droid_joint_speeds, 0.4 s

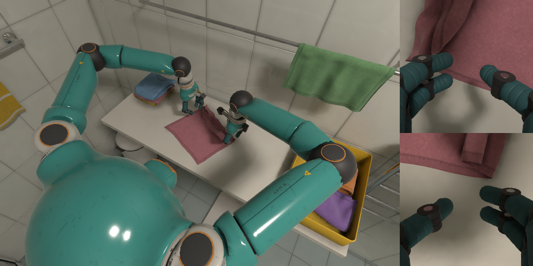R joints 107 51 -88 103 -86 69 -102, 485 -60 947, 13 11 -99, 99 -7 12, 26, tips 0 -22 145, 12 21 146, -12 21 146. L joints 101 61 -85 99 -87 71 -125, 525 154 946, 15 -9 -98, -98 8 -16, 26, tips 0 22 146, 12 -21 147, -12 -21 146. Torso joints 464. Base. Camera -11 -280 1667, 48 37 -79, 58 -81 -2

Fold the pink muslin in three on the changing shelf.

[0.02, 0.00, 0.00, 0.05, -0.01, 0.01, 0.05, 0.80, 0.000, 0.000, 0.000, 0.000, 0.000, 0.000, 0.000, 0.000, 0.000, 0.00, 0.04, 0.00, 0.06, -0.01, -0.01, 0.02, 0.79, 0.000, 0.000, 0.000, 0.000, 0.000, 0.000, 0.000, 0.000, 0.000, 0.000, -0.034, 0.022, 0.000]
